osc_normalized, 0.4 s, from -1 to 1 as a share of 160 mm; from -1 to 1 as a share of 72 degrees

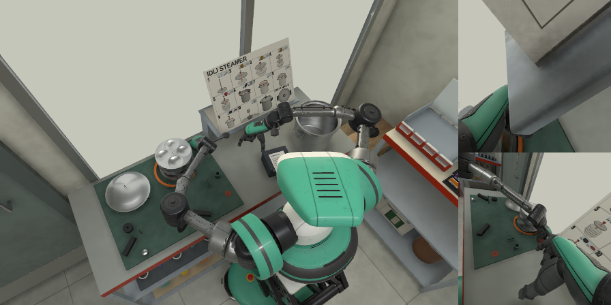R 428 -38 214, -18 19 -97, 73 68 0, 60, tips 16 -4 125, 15 98 126, 6 43 74, -10 40 66, -22 39 60. L 627 104 33, 0 0 -100, -100 0 0, 22, tips 15 -29 123, 24 -66 125, 6 -67 124, -10 -40 65, -21 -39 59. Base. Camera -119 395 1252, 46 -27 -84, -51 -86 0

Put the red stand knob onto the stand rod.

[0.000, 0.000, 0.000, 0.000, 0.000, 0.000, -0.24, 0.000, 0.000, 0.000, 0.000, 0.000, 0.000, 0.000, 0.000, 0.000, 0.000, 0.000, 0.000, 0.000, 0.000, 0.000, -0.001, 0.000, 0.034, 0.000, 0.000, 0.000, 0.89, 0.012, -0.097, -0.066, -0.009, 0.064, -0.027, -0.004, 0.063, -0.030, 0.000, 0.000, -0.017, 0.002, -0.004, -0.016, 0.000, 0.000, 0.000]
